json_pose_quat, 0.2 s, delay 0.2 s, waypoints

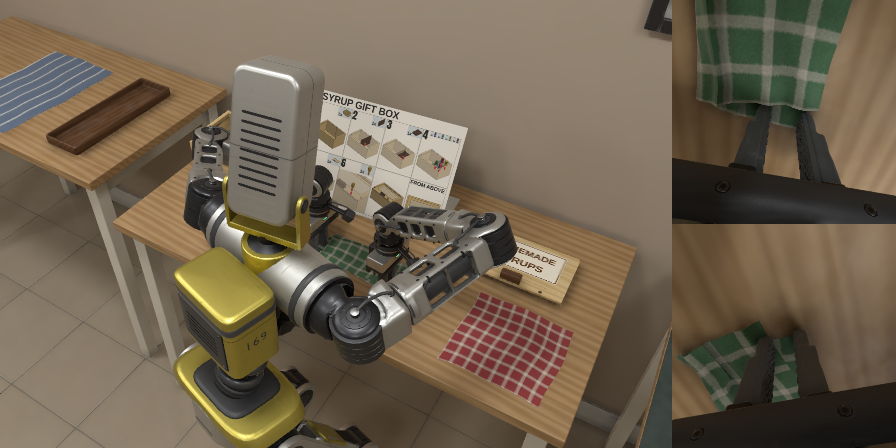R 362 -6 14, 1 0 -100, -99 -16 -1, 18. L 330 204 13, 0 0 -100, -99 -16 0, 24. Base. Camera -434 -689 1150, 50 54 -67, 73 -68 0
{"right": {"position": [0.362, -0.006, 0.014], "rotation": [0.003, -0.761, 0.649, -0.003], "gripper": 0.018}, "left": {"position": [0.330, 0.204, 0.013], "rotation": [0.001, -0.763, 0.647, 0.001], "gripper": 0.024}, "base": [0.000, 0.000, 0.000]}

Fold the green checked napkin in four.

{"right": {"position": [0.366, -0.006, 0.012], "rotation": [0.000, -0.763, 0.646, -0.001], "gripper": 0.010}, "left": {"position": [0.335, 0.205, 0.011], "rotation": [0.000, -0.763, 0.646, 0.001], "gripper": 0.013}}
